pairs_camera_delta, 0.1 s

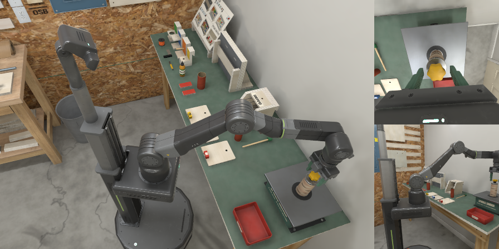R 539 218 1130, -1 62 79, 30 75 -59, 66. Base. Camera 1288, 2 -62 -79

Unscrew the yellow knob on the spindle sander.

position x=+0 y=+5 z=+7 | base forward=+0 left=+0 turn_left=+0.0
